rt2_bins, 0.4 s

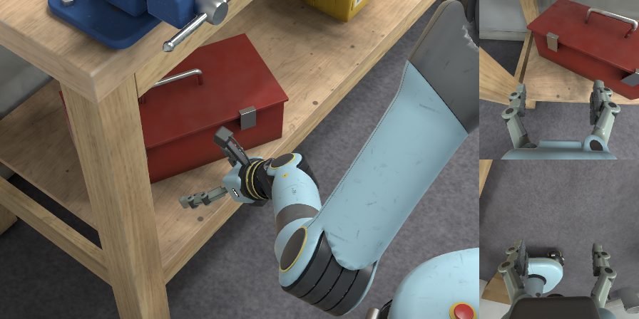R 619 -241 318, -9 0 -100, 0 -100 0, 104. L 328 551 144, 55 56 -62, 71 -70 0, 104. Camera -524 594 1276, 62 -8 -78, -12 -99 0

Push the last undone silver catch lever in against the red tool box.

1 128 128 128 128 128 128 0 128 128 128 128 128 128 0
